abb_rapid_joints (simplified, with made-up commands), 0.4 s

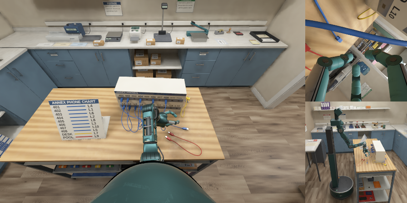R joints -3 21 83 -25 -103 69, 526 -154 111, 20 -87 -44, 23 -40 89, 27, tips 0 -16 153, 25 15 153, -17 10 153. Torso joints 820. Base. Head 0 50. Camera 107 0 811, 64 0 -77, 0 -100 0
MoveAbsJ [-2.7,20.6,83.2,-25.1,-103.1,68.9], v10, fine, tool0;
g_MoveTo 26.8;
Set_thumb [0.0,-16.4,152.9];
Set_index [25.1,14.5,152.8];
Set_middle [-17.1,9.9,152.6];
Set_torso [820.3];
Set_base [0.0,0.0,0.0];
Set_head [0.0,50.0];

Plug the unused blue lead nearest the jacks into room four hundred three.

MoveAbsJ [3.9,30.4,62.3,-22.2,-104.4,60.6], v300, fine, tool0;
g_MoveTo 26.5;
Set_thumb [0.0,-16.3,152.9];
Set_index [24.8,14.4,152.7];
Set_middle [-17.2,10.0,152.6];
Set_base [0.1,0.0,0.0];
